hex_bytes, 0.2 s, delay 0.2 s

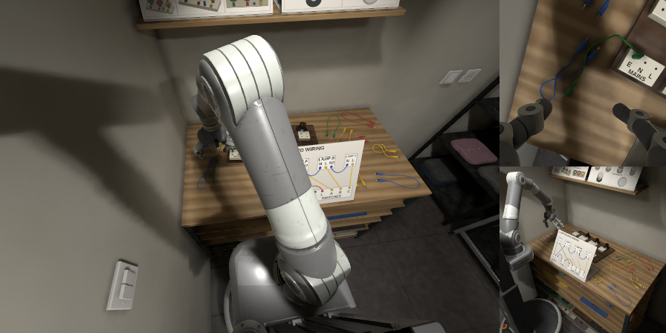R -159 694 563, -8 99 8, 90 4 42, 81, tips 0 -53 176, 30 124 157, 0 51 178, -30 122 159. Base. Head -9 55. Camera 875, 0 82 57, 100 0 0

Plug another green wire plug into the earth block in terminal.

7777759F97AF782B6076E800800800800800800800800800800800800800800800800800
